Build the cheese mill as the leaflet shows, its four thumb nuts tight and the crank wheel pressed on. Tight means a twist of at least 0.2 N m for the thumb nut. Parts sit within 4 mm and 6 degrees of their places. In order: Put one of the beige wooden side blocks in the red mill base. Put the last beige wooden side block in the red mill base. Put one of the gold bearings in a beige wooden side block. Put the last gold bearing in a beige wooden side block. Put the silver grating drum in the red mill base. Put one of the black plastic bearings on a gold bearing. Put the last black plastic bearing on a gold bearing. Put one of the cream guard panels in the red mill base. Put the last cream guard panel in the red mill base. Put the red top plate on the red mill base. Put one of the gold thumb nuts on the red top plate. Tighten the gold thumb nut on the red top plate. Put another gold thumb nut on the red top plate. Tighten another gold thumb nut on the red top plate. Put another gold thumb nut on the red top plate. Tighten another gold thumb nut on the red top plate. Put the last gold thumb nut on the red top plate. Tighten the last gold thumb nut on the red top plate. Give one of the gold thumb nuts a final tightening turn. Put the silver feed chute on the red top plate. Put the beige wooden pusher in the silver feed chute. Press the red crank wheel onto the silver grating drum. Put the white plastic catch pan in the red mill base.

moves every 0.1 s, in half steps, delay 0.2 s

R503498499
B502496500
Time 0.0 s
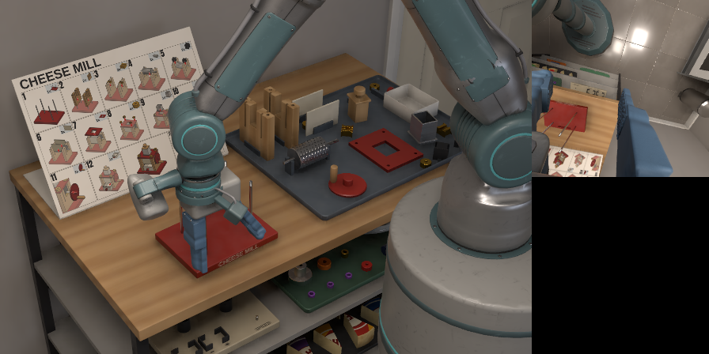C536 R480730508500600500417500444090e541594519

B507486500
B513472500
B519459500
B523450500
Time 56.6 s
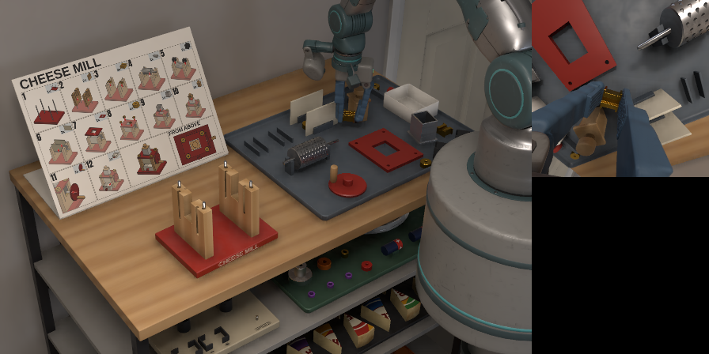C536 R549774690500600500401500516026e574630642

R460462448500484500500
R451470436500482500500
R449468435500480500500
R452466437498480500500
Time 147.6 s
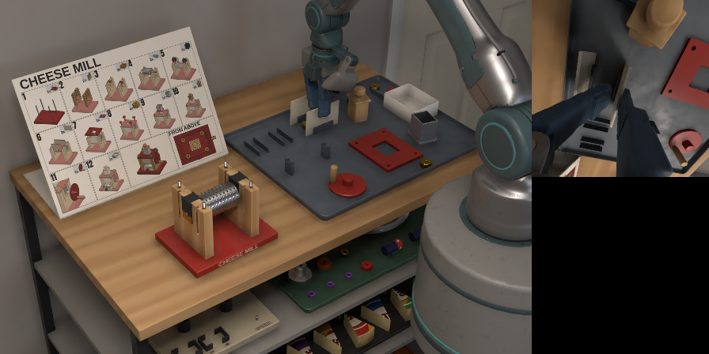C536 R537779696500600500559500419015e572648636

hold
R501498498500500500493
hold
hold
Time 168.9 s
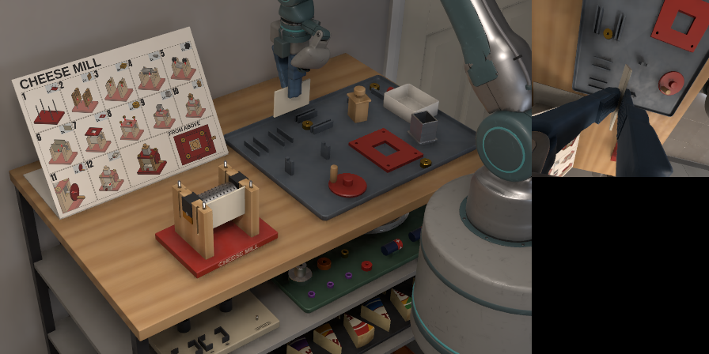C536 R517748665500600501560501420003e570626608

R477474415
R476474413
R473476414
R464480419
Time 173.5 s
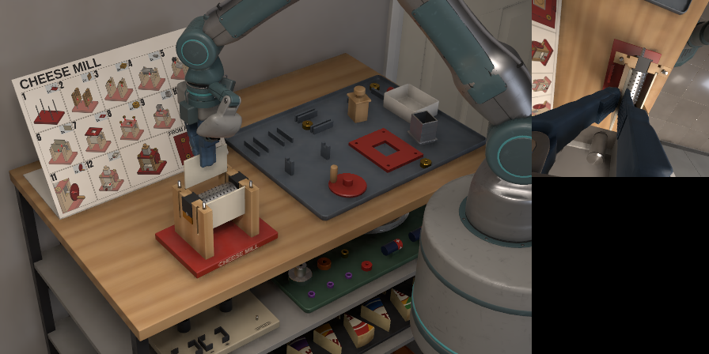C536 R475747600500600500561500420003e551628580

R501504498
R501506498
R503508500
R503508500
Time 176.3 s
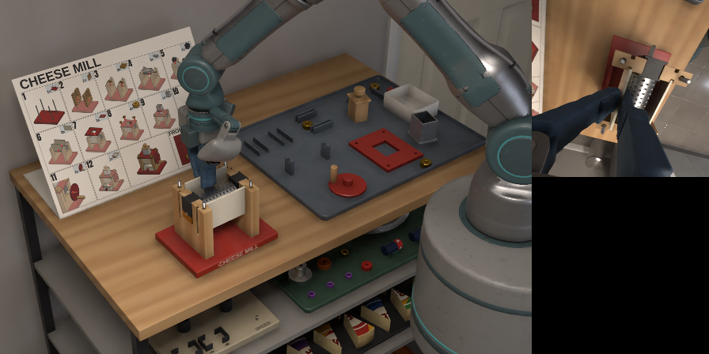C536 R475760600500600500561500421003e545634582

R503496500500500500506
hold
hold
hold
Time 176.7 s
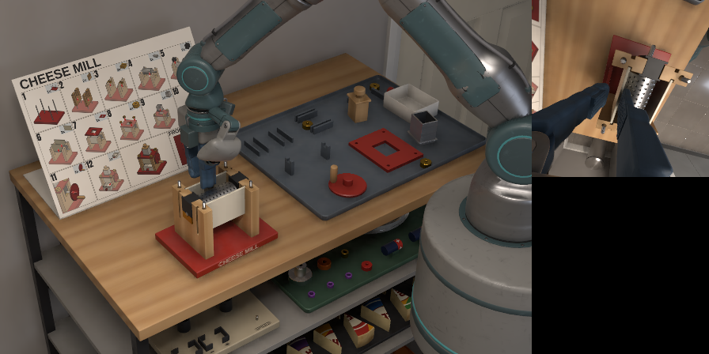C536 R475760601500600500561500421012e545634582

R504494498
R505488496
R505460496
R504438498
R503450500
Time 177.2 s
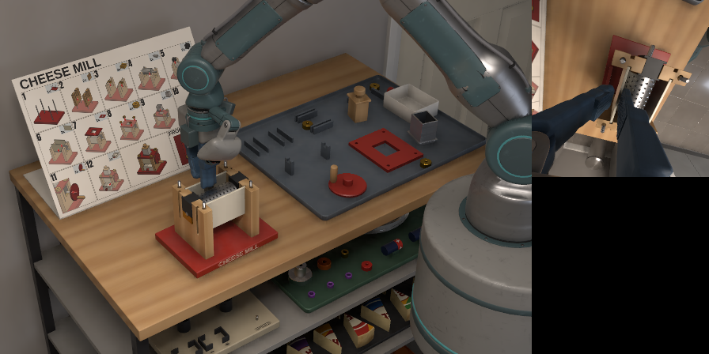C536 R475758600500600500561500421012e547632581

R503480500
hold
R503498500
R507496500500500500530
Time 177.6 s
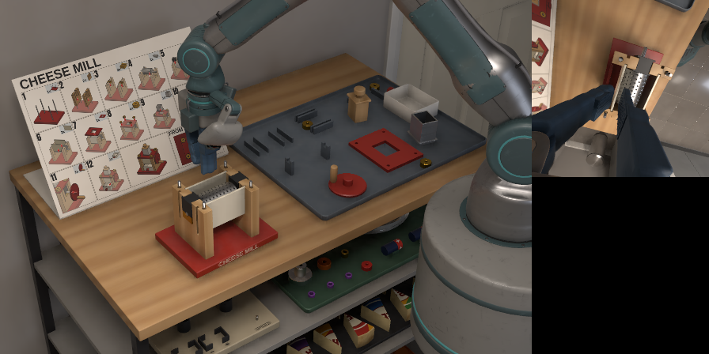C536 R475751600500600500561500421012e550630581

R516496509500506500500
R524494521500516500500
R540492537500526500500
R552488548502532501500
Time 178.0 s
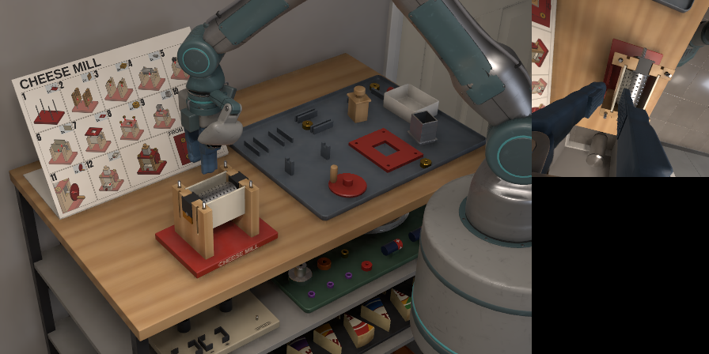C536 R477751601501600500558500419042e551629582

R557488552502534501500
R559488552500536500500
R559492549500536500500
R563498549498536499500
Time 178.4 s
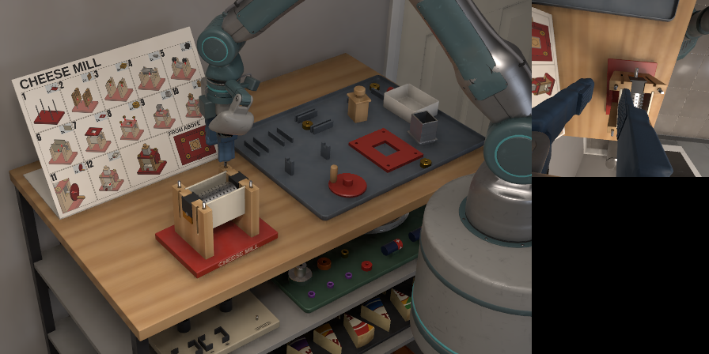C536 R487749611500600500538500408042e558625586

R565506547498536501500
R565510546498536501500
R568512545498536500500
R568512546498536500500
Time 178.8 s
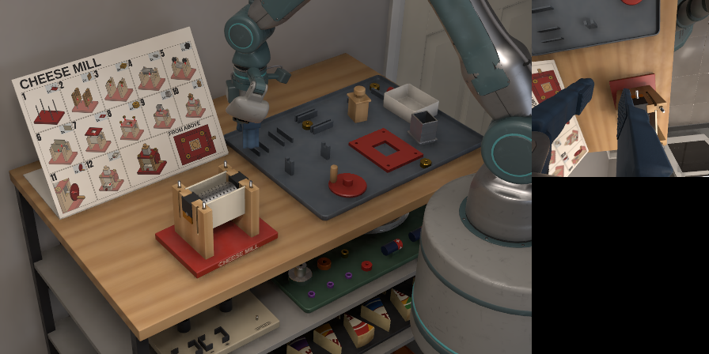C536 R499750621499600499513499401042e564622590

R569512548498534500500
R568512547498534500500
R567512545498536500500
R564510544498536500500
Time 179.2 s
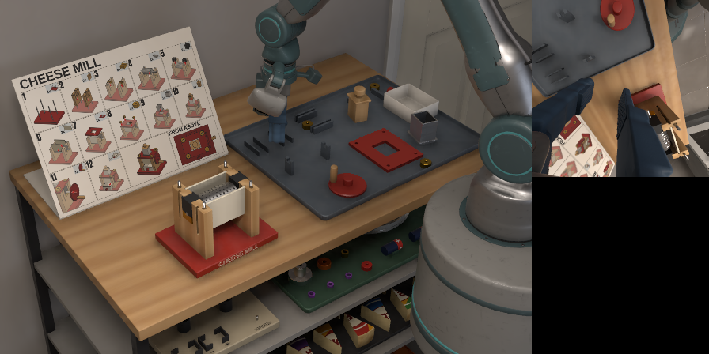C536 R513753631498600497487497401042e570620596

R566510543498536500500
R567512544498536501500
R568514542498536501500
R567514543498534501500
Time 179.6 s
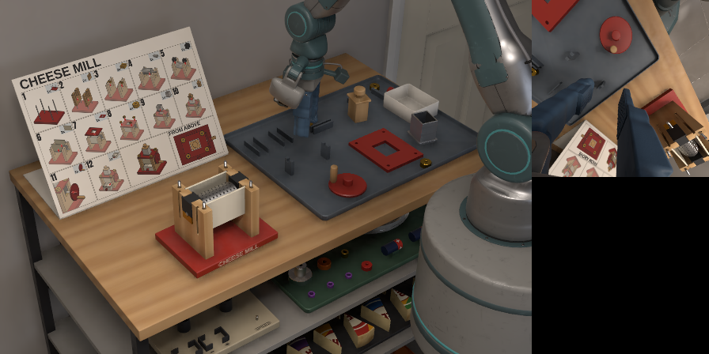C536 R526756641496600495462494408042e576620601

R566514543498534501500
R565512544497536499500
R564512545497536500500
R565512544497536500500
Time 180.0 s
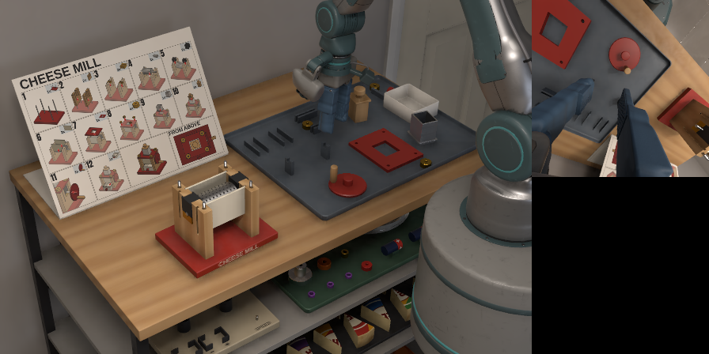C536 R540759650494600494440492421042e581621608

R566516544499532501500
R564522543500528500500
R557538537500516500500
R547552530
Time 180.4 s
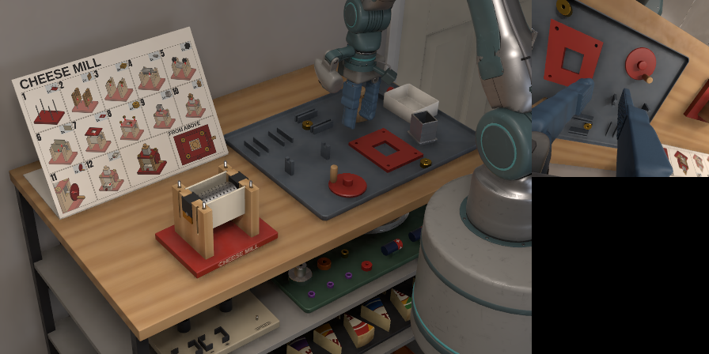C536 R553763660491599494422489438042e587623615

R531554518501500498500
R512544508
R501524498
R499506497
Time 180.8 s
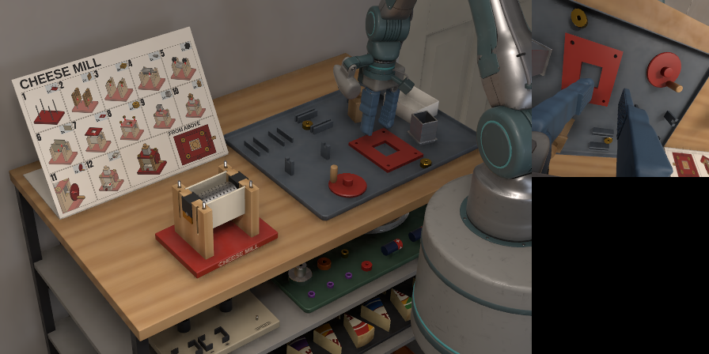C536 R562773665491599493419489442042e588629624

hold
hold
hold
hold
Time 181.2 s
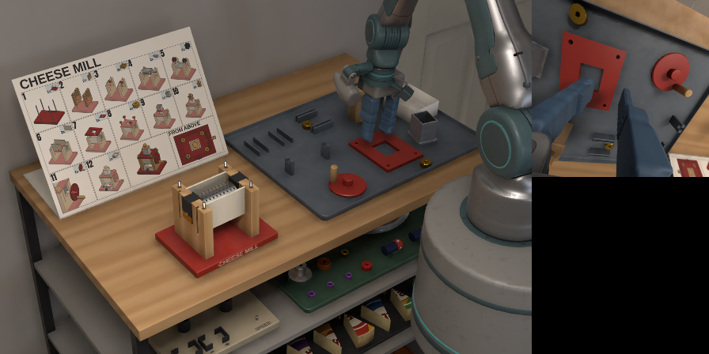C536 R562775665492599494419490442042e587629624

R499498497
R498498496
hold
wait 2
R501500498
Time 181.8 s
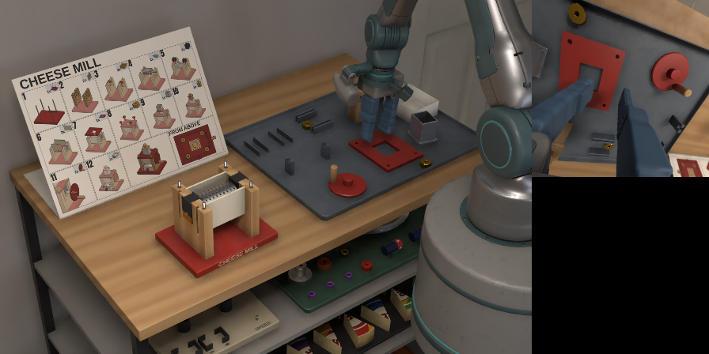C536 R561775665492599494419490442042e587629624

R501506498
R501510498
R501510498
R501508498
R501508498
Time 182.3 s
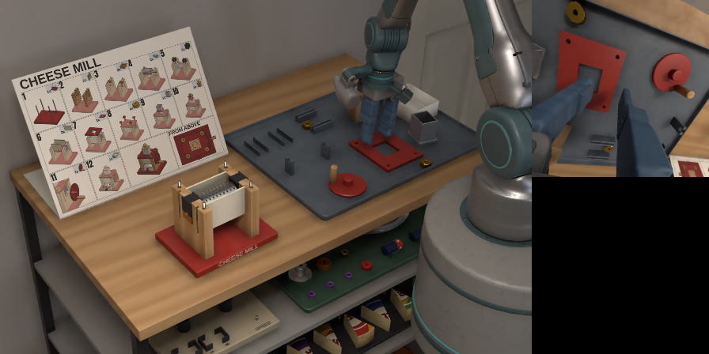C536 R561777665492599494419490442042e586630626

R499510497
R499510497
R499510497
R501510498
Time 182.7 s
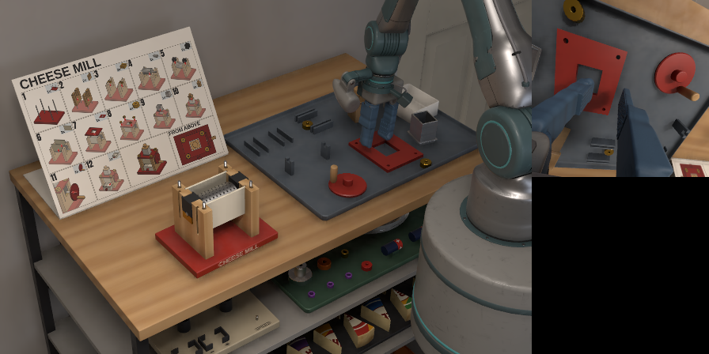C536 R561780665492599494419490442042e586632627

R501510498
R501510498
R501508498
R501508498
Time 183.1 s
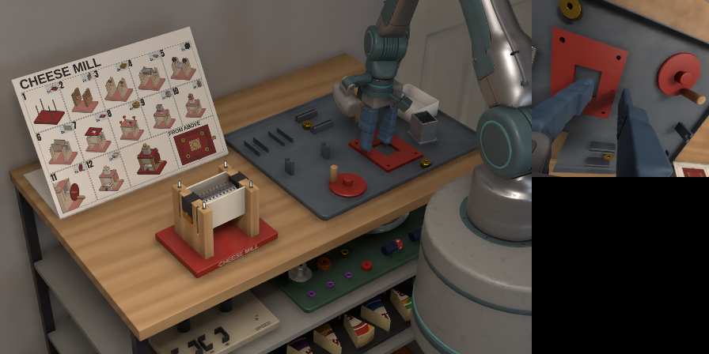C536 R561782665492599494419490442042e585634629

R501510498
R501510498
R499510497
R499508497
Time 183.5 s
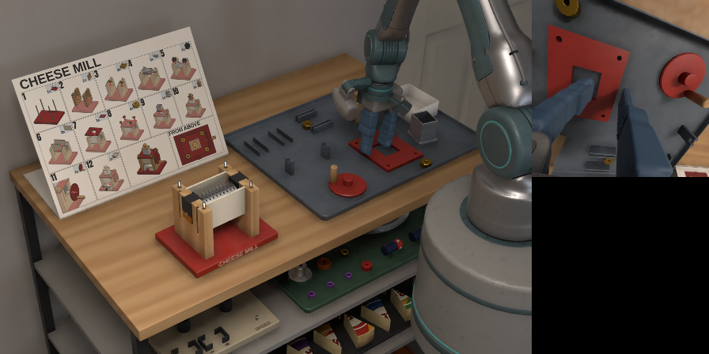C536 R562785665492599494419490442042e585635630

R499510497
R501508498
R501506498
R501504498
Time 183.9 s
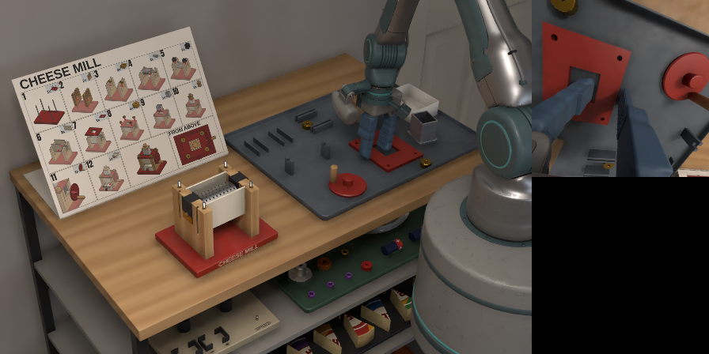C536 R561787665492599494419490442042e584637632

R501504496
R501504496
R501504498
R501504498
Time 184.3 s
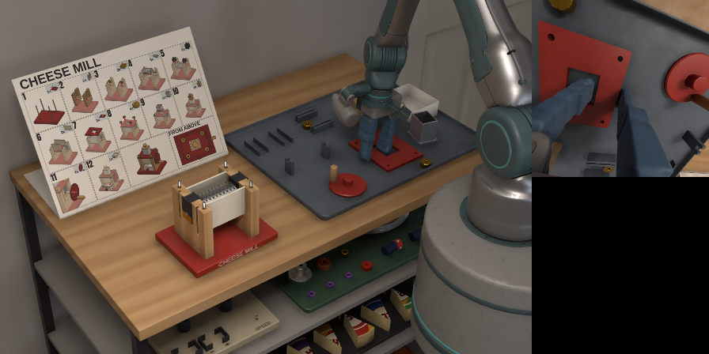C536 R561788665492599494419490442042e583638632

R501504498
R499504497
R499498497
hold
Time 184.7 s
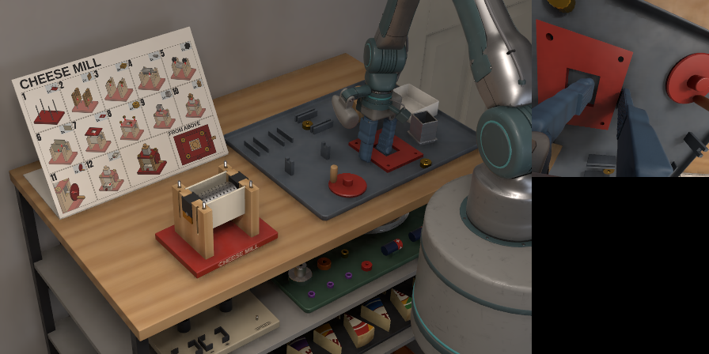C536 R562789665492600494419490442042e583638633

hold
hold
hold
hold
R503498499500500500496
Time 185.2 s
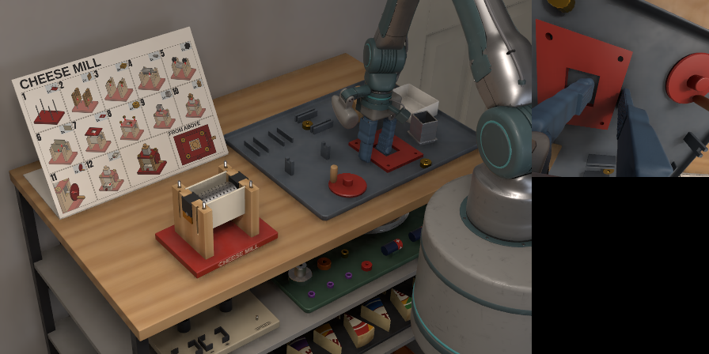C536 R561789665492599494419490442042e583638633

R504498501500500500460
R504498501500500500460
R503498499500500500490
R501498498500500500490
R501498498500500500490
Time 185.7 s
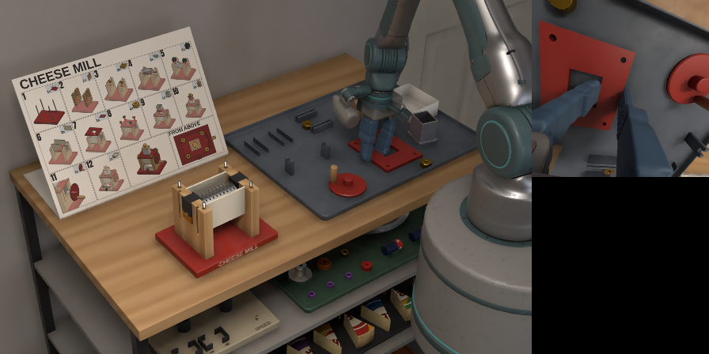C536 R562789666492599494419490442032e584638633

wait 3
R501494498
R501490498
R501482498
R499474497
R499470497
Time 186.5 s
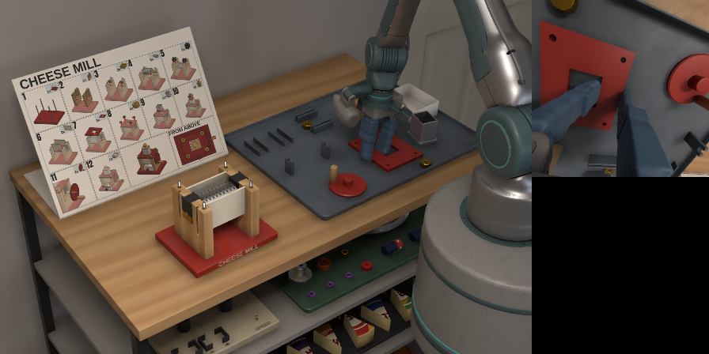C536 R562788666491599493419489442032e584637632

R499470497
R501476498
R501482498
R501488498
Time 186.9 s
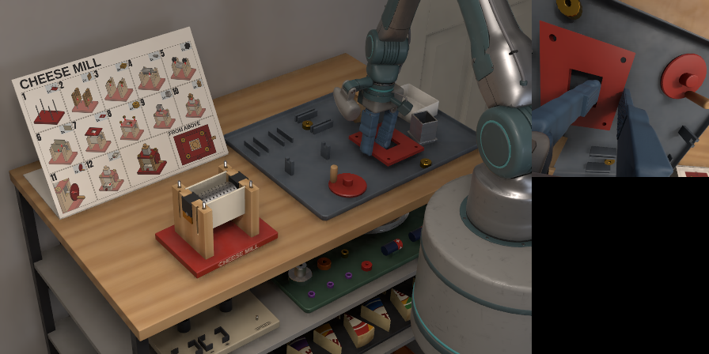C536 R562783665491599494419489442032e585634629

hold
hold
hold
R498484496
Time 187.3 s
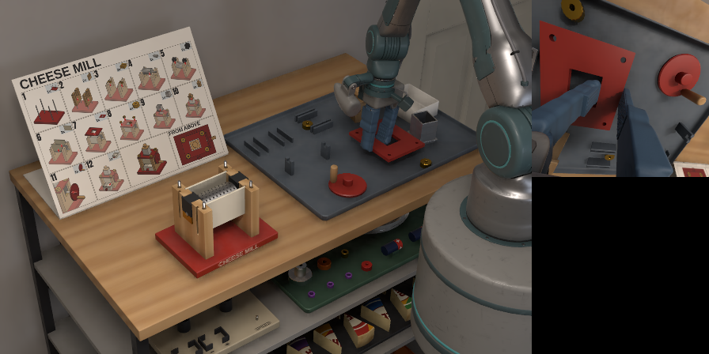C536 R562782665492599493419489442032e586633629

R496468495
R492448490
R489438488
R482444481501492498500
R478458471500482500500
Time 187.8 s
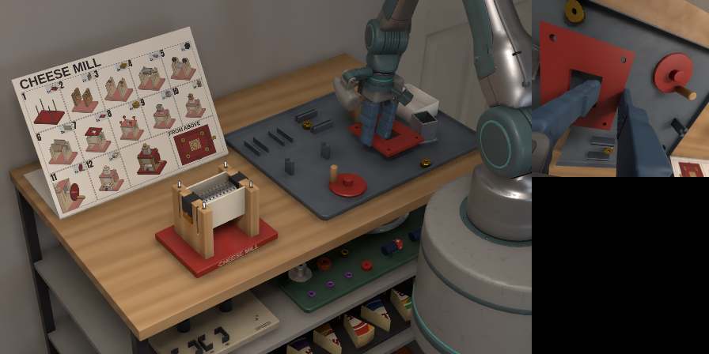C536 R561775664491599494419489442032e587628622

R475470466500476500500
R474474465500474500500
R474474465500472500500
R474476463500470500500
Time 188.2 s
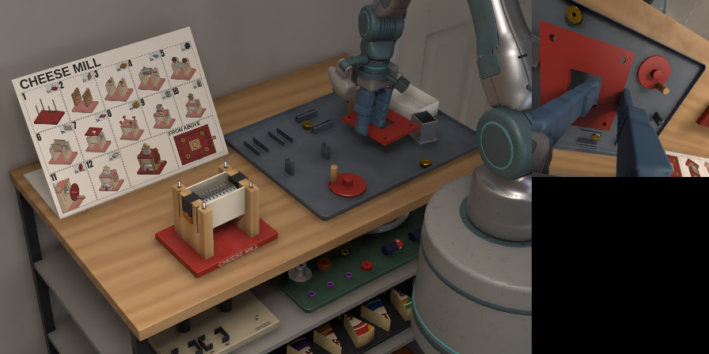C536 R556767659492599493428490432032e586623615

R476476462500470500500
R476476463500472500500
R476476463500472500500
R476476463500472500500
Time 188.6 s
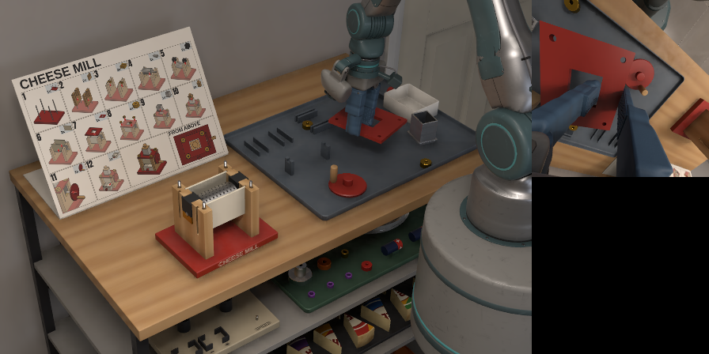C536 R551762652494599492444490418032e585620609

R476476463500470500500
R475476464499470498500
R476480465499472498500
R476486469500472500500
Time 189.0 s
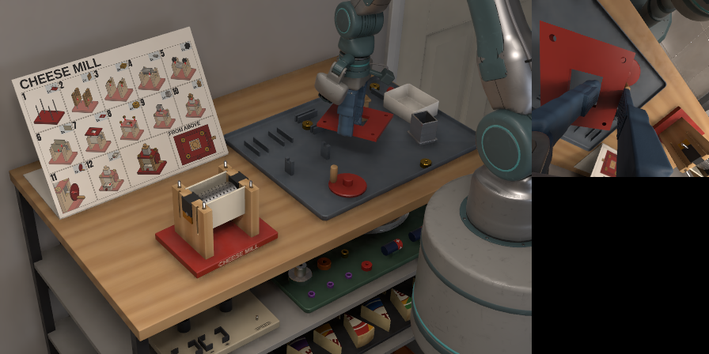C536 R545758644496599490462490408032e583618604

R478488470501472502500
R478488469500472500500
R478486468500472500500
R478486470502470500500
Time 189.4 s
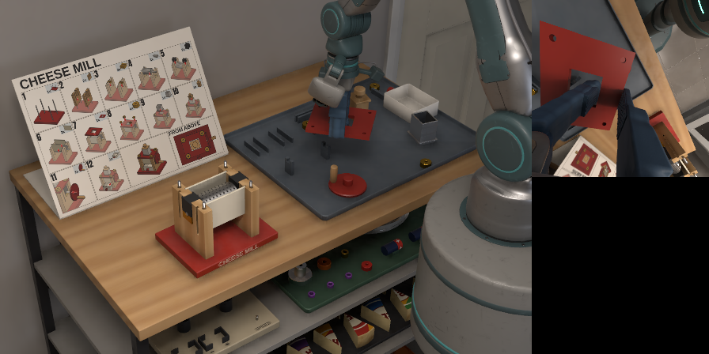C536 R540756638498599489482489402032e581617600

R477486469502472500500
R477486468500472500500
R477488469500472502500
R479488470500472502500
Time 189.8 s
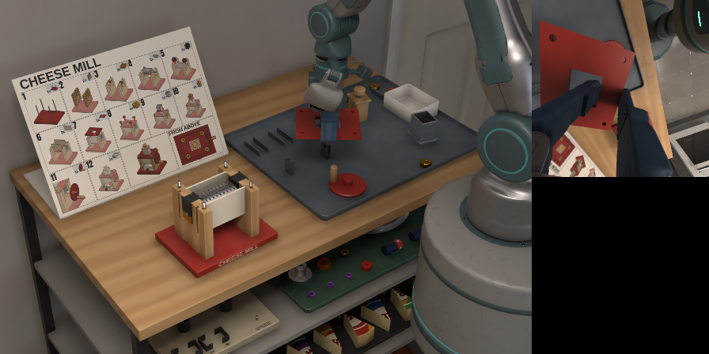C536 R535754631501599490503490401032e579616596

R480486469500472500500
R480484469500470500500
R477486470500470500500
R479488468500472500500
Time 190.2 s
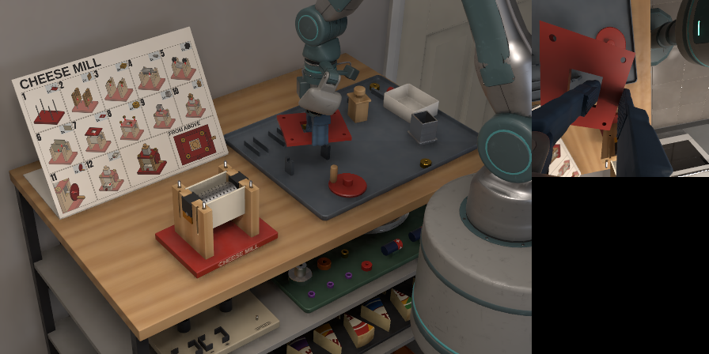C536 R530752625503599490523489403032e577616592

R479488467500472500500
R480486467501472503500
R478486469501472503500
R478486467499472502500
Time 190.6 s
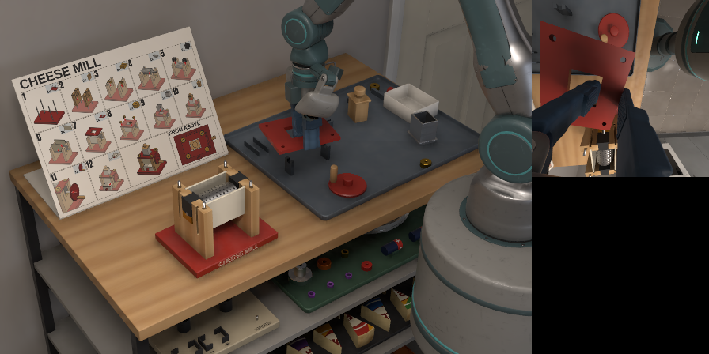C536 R525750618506599491543489411032e576615588

R475488466500476500500
R471490464500484500500
R462494460500492500500
R455496456
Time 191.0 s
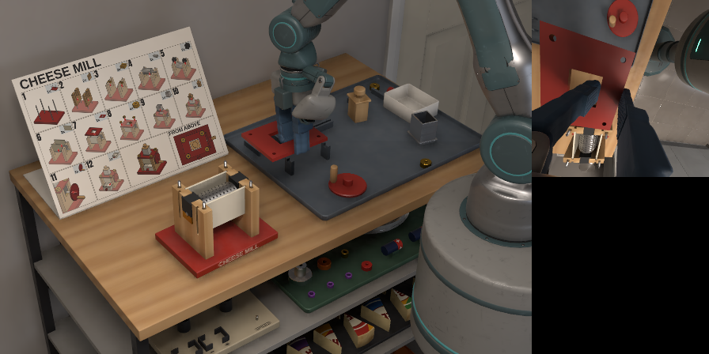C536 R520748611507599492559489420032e573616585

R449496454
R449494454500500503500
R450494452
R451494452
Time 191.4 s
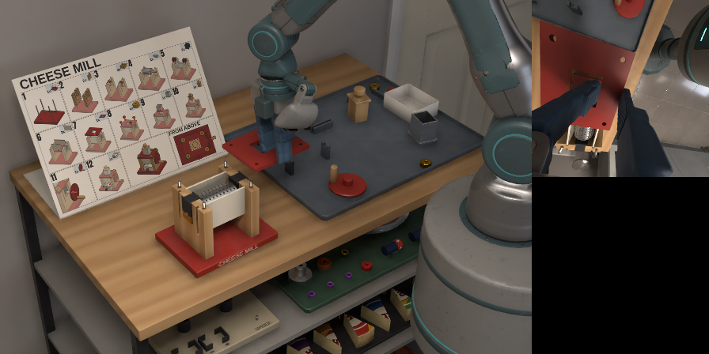C536 R509748602508599492561489421032e568618582

R451496452
R451496452
R451494452
R453494456
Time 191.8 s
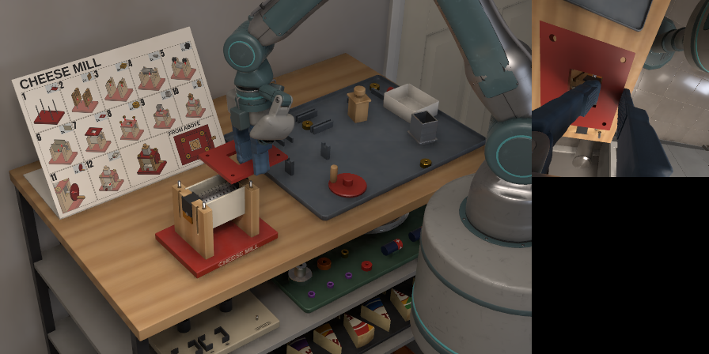C536 R498747592508599492561489421032e562620578

R462500468
R475506480
R490504490
hold
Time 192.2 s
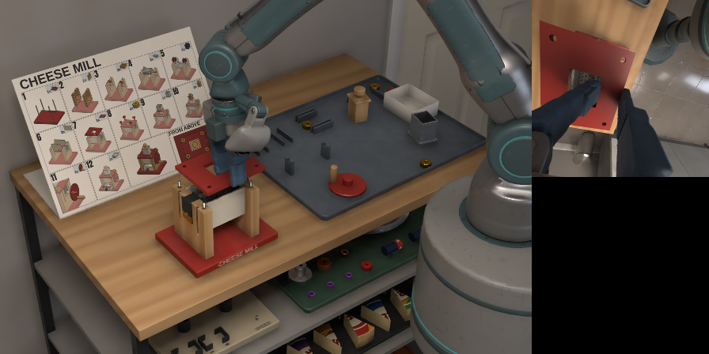C536 R489748584508599492561489421032e556624575

hold
hold
hold
hold
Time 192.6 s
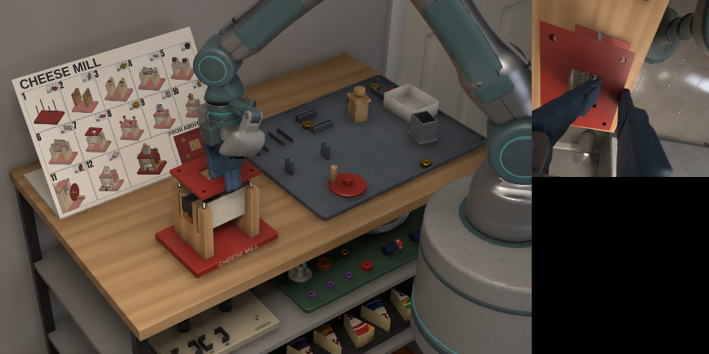C536 R488749584507599492561489421032e556624575

R504494501500500503500
hold
hold
hold
hold
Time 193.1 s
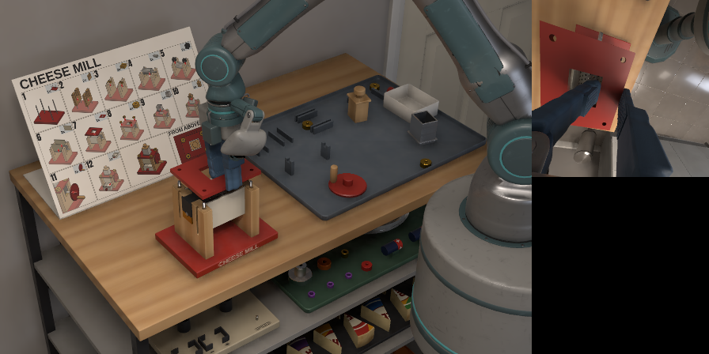C536 R488748584506599492561489421032e557623575

R503498500
R502500501
R502504501
R502506501
R503506500
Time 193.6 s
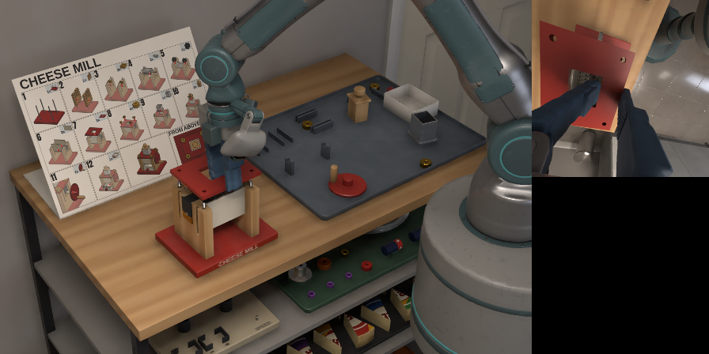C536 R488749584506599492561489421032e556624575

R504506498
R504504498
R503502500
hold
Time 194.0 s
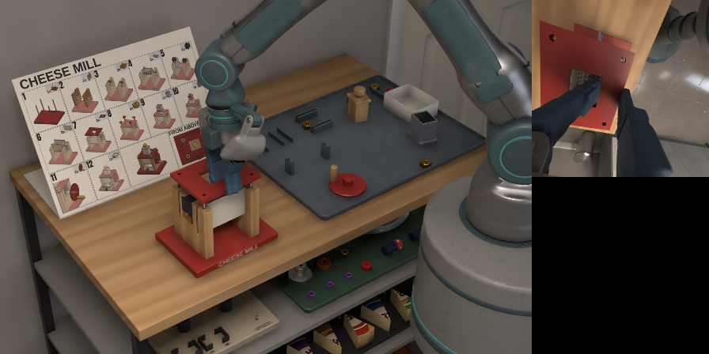C536 R488752584506599492561489421032e555625575

hold
R503496500
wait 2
R503498500
R501500498
R501500498
hold
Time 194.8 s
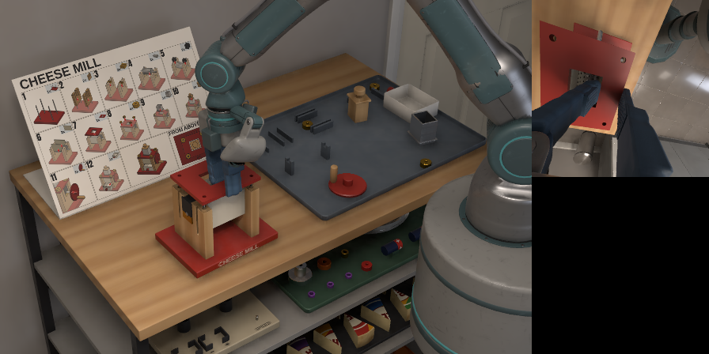C536 R488752584506599492561489421032e554625576

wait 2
R503498500
R503500500
R503502500
R503502500
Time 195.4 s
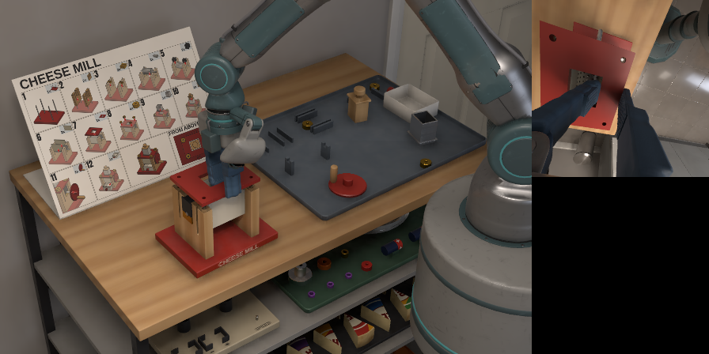C536 R488753584506599492561489421032e554625576

R503502500
R503500500
R503500500
R503502500
